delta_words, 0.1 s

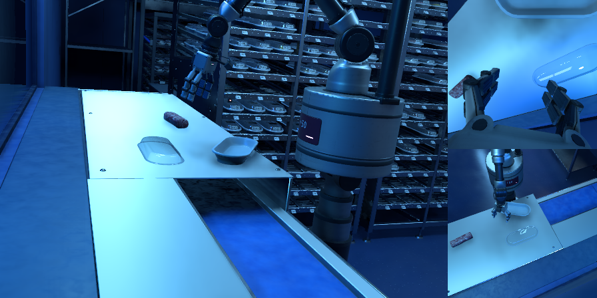R -84 202 1598, -22 97 10, -43 0 -90, 99. Camera 1285, 2 24 97, 100 -10 0

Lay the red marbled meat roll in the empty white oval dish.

R left 15 down 10 away 52 tipaway 1 cw 6 tipleft 2 close 4
